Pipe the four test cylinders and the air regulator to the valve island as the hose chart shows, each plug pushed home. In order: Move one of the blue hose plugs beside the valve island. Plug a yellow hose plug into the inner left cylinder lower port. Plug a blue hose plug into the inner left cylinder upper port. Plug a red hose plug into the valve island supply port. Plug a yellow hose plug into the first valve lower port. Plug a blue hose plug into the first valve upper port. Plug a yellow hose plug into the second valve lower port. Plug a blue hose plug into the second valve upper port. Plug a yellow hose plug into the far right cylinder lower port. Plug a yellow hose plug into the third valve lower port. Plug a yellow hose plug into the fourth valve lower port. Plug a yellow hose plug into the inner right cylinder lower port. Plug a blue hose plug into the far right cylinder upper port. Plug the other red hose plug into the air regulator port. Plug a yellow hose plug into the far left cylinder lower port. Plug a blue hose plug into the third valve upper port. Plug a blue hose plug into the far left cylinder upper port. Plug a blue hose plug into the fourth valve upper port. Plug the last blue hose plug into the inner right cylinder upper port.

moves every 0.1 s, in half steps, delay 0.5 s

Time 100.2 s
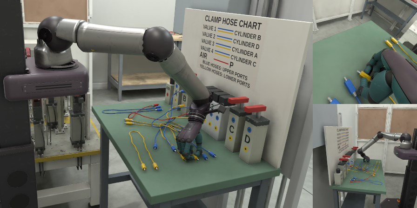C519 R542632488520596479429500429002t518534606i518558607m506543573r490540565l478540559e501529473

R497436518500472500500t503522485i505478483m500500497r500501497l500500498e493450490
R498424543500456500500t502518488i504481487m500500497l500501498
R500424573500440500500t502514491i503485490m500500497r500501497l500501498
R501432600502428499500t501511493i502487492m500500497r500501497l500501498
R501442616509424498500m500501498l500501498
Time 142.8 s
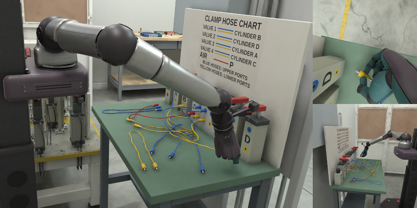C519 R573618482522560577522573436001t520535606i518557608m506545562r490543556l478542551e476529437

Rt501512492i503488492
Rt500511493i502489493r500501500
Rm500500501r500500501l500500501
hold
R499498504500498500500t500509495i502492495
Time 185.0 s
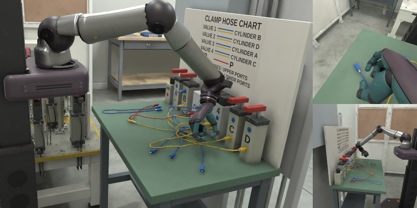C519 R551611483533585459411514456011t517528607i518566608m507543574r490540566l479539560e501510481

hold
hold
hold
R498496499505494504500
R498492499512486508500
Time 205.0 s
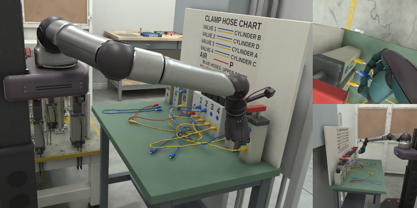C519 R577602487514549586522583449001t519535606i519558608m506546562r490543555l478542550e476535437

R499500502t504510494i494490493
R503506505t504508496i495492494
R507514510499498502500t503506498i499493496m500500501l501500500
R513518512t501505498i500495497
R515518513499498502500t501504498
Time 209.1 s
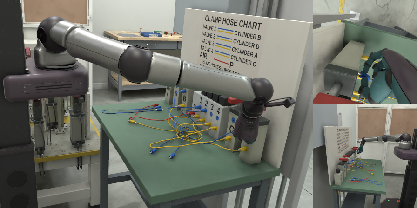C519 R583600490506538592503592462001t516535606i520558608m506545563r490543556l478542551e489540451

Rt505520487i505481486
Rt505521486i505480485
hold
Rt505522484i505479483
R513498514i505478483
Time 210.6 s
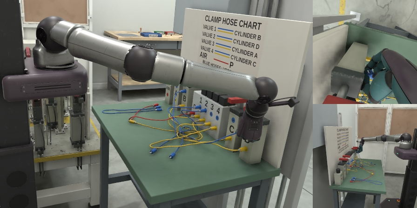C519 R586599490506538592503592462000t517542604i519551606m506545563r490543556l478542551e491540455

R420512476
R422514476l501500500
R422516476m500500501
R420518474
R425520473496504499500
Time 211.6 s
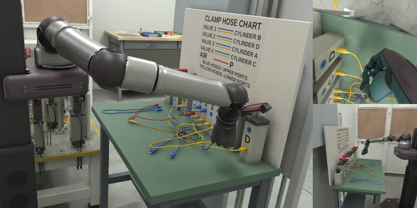C519 R563604486506538592504592461000t516542606i519550608m506545562r490544555l478542550e470540433

R456522479455562512500
R458522480456566517500
R462522481457568521500
R462522479458568524500
R464522480459568528500t505521484i505480482
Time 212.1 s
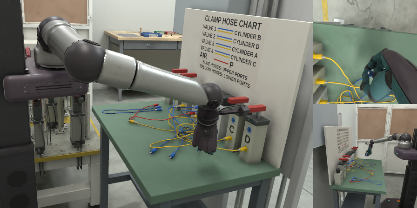C519 R551609480521551584495586449000t516542606i519550608m506545562r490544555l478542550e458533425

R465522478462568533500t506523482i506478480
R465524478465568536500t506525479i506476477
R464524480468566539500
R466526480474566542500
R466526480477566545500
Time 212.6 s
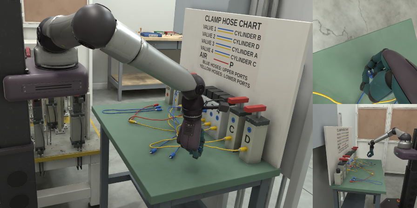C519 R543616474544577545455563437000t516542606i519550608m506545562r490544555l478542550e467512433

R469526479483566545500
R470528479488562544500
R474530482491554539500t505522483i505479481
R480532488495544534500t504519487i504482485
R486528492497532524500
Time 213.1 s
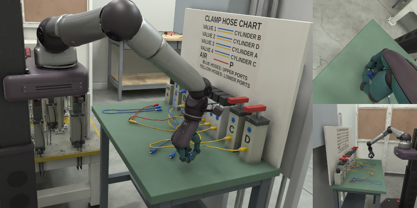C519 R536621468536593510419536453000t516543606i519550608m507545562r490544555l478542550e479512442

R493522496
R496514499
hold
R498502499500502500500
hold
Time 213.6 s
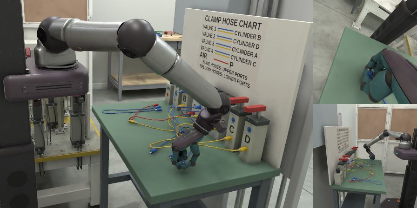C519 R530628463504600492400504492000t516543606i519550608m507545562r490544555l478542550e488527450

hold
hold
hold
Rr500500501
Rt503512492i502489490m500500502r500499502l500499501
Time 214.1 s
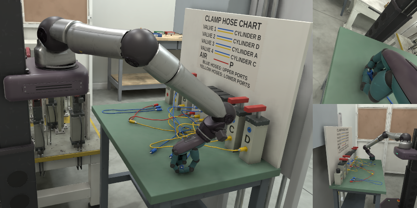C519 R529631463500600492400500498000t516543606i519550608m507545562r490544555l478542550e489529451

Rt502497499i500505498m500499503r500498505l501498505
Rt500483501i497519500m500499510r500496507l500499506
Rt500483500i498520500m500499507r500498507l501498507
Rt499484501i497517499m500500506
Rm499500508r500501503
Ri499501500m500500505r500500502l500500501
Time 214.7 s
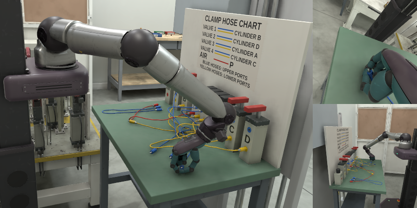C519 R529631463500600492400500498000t516542605i520551608m506545563r490543557l478541551e489529451

Rm500500502
hold
Ri500499500
Ri500499500
R498496501
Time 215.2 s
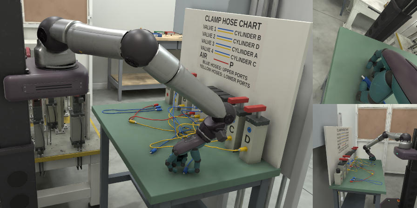C519 R529631463500600492400500498020t516524606i516573607m506544572r490540565l479539559e489529451

R498490501496500499500
R498482501492502500500
R497476503479508500500
R498472508465514501500
R498474516450520501500
R496478522443522503500
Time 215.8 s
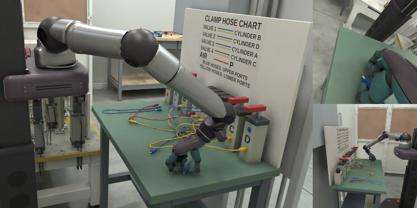C519 R529631463500600492400500498020t516523606i517571608m506544574r490540566l478539559e489529451

R496484522445520503500
R497490520455516504500
R496494513470510502500
hold
hold
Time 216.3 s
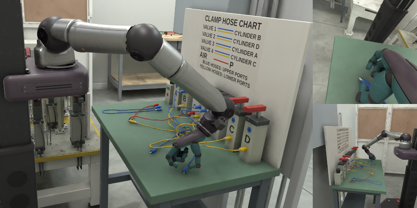C519 R529626463498596472400499506020t516523606i517571608m506544574r490540566l478539559e491526455

hold
hold
R502502501499506496500t501504500i501495500
R504506501500512492500t501505500
R510516501498522485500i501495500
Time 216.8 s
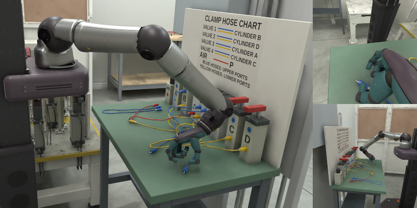C519 R529625465492586449401500515020t516523606i517571608m506544574r490540566l478539559e497527465

R512524501497530481500i500498500
R512530501495528480500t500501500
R508530500496522484500t500499499i500497499
R504526501498514491500t500505498i501492497m500500497r500500498l500501498
R500518500t500502500i500498500m500500499r499500500l501500500
Rt500500501i499503501m500500501r500500501
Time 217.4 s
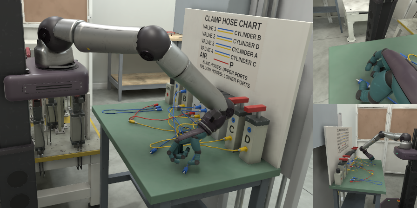C519 R530626466493586449403505523013t517527606i518566608m506544574r490540566l478539559e497529464

Ri499505502r500500501l500500501
hold
hold
Rt500505500i500497501
Ri500496501
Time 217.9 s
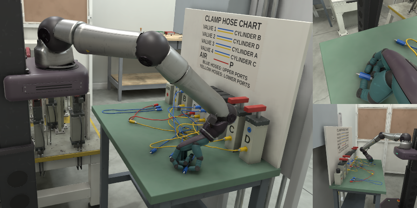C519 R531632466493585448407513535007t517530605i518561607m506544573r490540565l479539559e497532464

hold
Rt500503500i500495500
Ri500495500
Rt500498500i500499500
Rt502508495i502492495m500500498r500500499l501500499
Rt503519488i504483488m500500497r500500497l501500497
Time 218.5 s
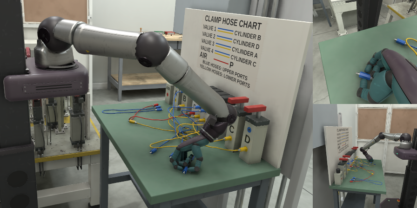C519 R531632466493585449407513535006t517532606i518562607m506544574r490540566l478539559e497532464

R498500499t504526483i505478483m500500497
R495498495t502521487i504481486m500500497r500500497
R492498485t502520488i504481487m500500497r500500497l501500498
R485494465t503522486i505478485m500500497l501501498
R476490444t502519489i504481488m500500497r500500497l500500498
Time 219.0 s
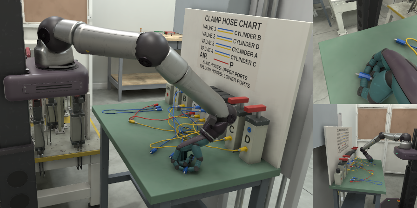C519 R531632466493586449407513535002t518534606i519557607m506544573r490540565l479539559e497532464

R469476419498496499500t501514492i503485491m500500497r500500497l500500498
R464462407498492499500t501512493i503487492m500500497l500500498e459454439
R473438424500478500500m500500497r500501497l500501498
R490422456500464500500m500500497l500501498
R515424492500444500500
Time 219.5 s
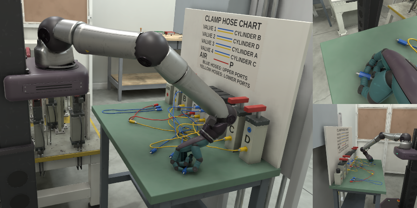C519 R530632462493585449407513535001t518535606i518558608m507544569r490540561l479540555e495530461

R531436515500428500500
R544450527500416500500m500501499r499502499l500501499
R549460532500412500500
R551466533498410499500
R553470533498410499500
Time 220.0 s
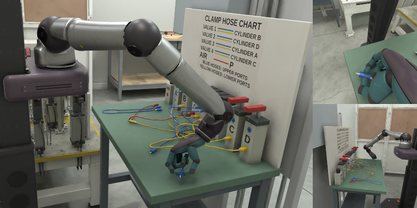C519 R526621448500585448403514522001t518535606i518558608m507544564r490541557l478541552e489518453

R553472533500408500500e492454514
R555472534500408500500e486456506
R555474534500408500500r500501500e482458499
R555474534501408498500t501514492i503485490
R555474534505408497500t502517490i504482487
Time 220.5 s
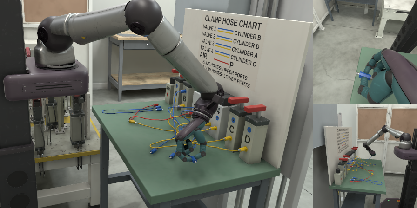C519 R536613453526585455405514471001t518535606i518558608m507545563r490542556l478542551e490508458

R555474534512410495500t502520488i504480485
R555474532526416495500t503522485i505478482
R555476532541424495500t503524483i505476480
R555478532555432497500t503525482i506475479e432506417
R555476532564440501500e435538405
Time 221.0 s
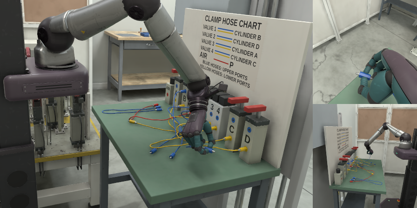C519 R548608460548585480442514420001t518535606i519558608m507545563r490543556l478542551e487499459

R557478533567446504500e442586397
R559478533568450509500e455628402
R558484539567456512500e481654428
R556488547564460516500
R548500553554468515500
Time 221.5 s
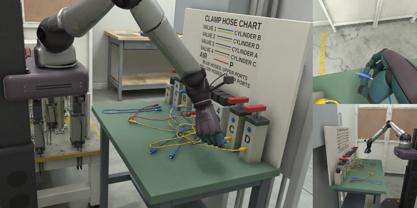C519 R561604470548582532499537407001t518535606i518558608m507545563r490543556l478542551e475495447

R537508554540474511500
R524514546525484507500
R516512533
R507506521t503523485i506477481
Rt502519488i505480484m500501499r500501498l500501499
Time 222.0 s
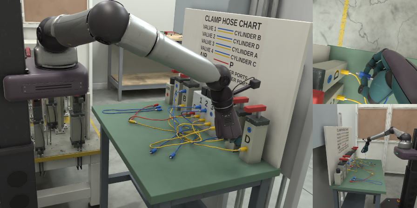C519 R571600478527563573519571432001t518535606i518558608m507545563r490543556l478542551e471516435

Rt502515491i504483488m500501498
Rt501511494i503486491
Rm500499500
Rr500500501l501499501
R501498502
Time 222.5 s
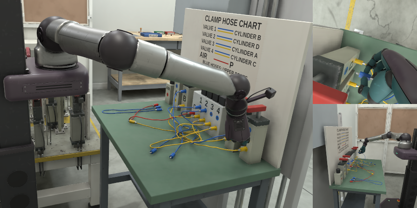C519 R577602487514549586521583449001t518535606i518558608m507545563r490543556l478542551e477530438

R511496505499498504500
R518496509496496505500
R520496510
R518496511
R514496508499500502500
